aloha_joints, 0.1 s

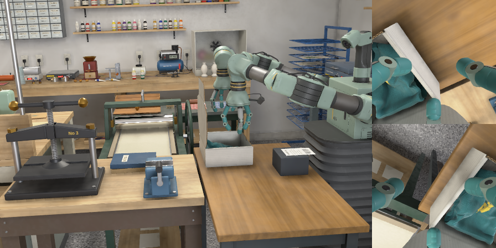R joints 112 32 -96 74 -118 126 88, 569 -222 180, 0 0 -100, 0 100 0, 74, tips 0 -45 147, 39 23 147, -39 22 147. L joints 109 21 -90 72 -120 127 97, 567 122 180, 0 0 -100, 0 100 0, 56, tips 0 36 147, 31 -18 147, -31 -18 147. Torso joints 266. Base. Camera 859 1611 622, -6 -96 -27, -100 7 -3
[1.910, 0.365, -1.571, 1.253, -2.102, 2.221, 1.695, 0.39, 0.000, 0.036, 0.147, 0.031, -0.018, 0.147, -0.031, -0.018, 0.147, 1.962, 0.555, -1.672, 1.288, -2.058, 2.194, 1.538, 0.52, 0.000, -0.045, 0.147, 0.039, 0.023, 0.147, -0.039, 0.022, 0.147, 0.266, 0.000, 0.000, 0.000]

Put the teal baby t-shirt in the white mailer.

[1.910, 0.365, -1.572, 1.253, -2.102, 2.221, 1.696, 0.39, 0.000, 0.036, 0.147, 0.031, -0.018, 0.147, -0.031, -0.018, 0.147, 1.958, 0.544, -1.671, 1.283, -2.056, 2.191, 1.533, 0.65, 0.000, -0.056, 0.147, 0.049, 0.028, 0.147, -0.049, 0.028, 0.147, 0.266, 0.000, 0.000, 0.000]
